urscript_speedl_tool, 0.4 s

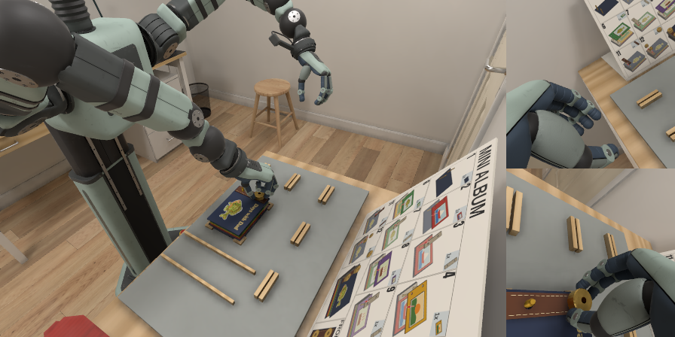R -23 479 490, -1 100 0, 97 1 25, 18, tips 12 23 104, 20 54 105, 5 54 105, -8 36 47. L 121 341 686, -23 91 -35, -83 0 56, 30, tips 13 -18 104, 18 -61 105, 3 -61 105, -11 -61 102. Base. Camera 534, -5 63 77, 100 8 0

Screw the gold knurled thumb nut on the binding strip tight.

speedl(in_tool([-0.002, 0.000, 0.000, 0.01, -0.01, 1.78]), a=5) # right
rq_move(246) # right
set_thumb([0.003, 0.003, 0.001]) # right
set_index([0.000, 0.000, 0.000]) # right
set_middle([0.000, 0.000, 0.000]) # right
set_ring([0.000, 0.002, -0.003]) # right
speedl(in_tool([-0.002, 0.000, 0.000, 0.00, 0.00, 0.00]), a=5) # left
rq_move(159) # left
set_thumb([0.000, 0.000, 0.000]) # left
set_index([0.000, 0.000, 0.000]) # left
set_middle([0.000, 0.000, 0.000]) # left
set_ring([0.000, 0.000, 0.000]) # left
set_base([0.000, 0.000, 0.000])
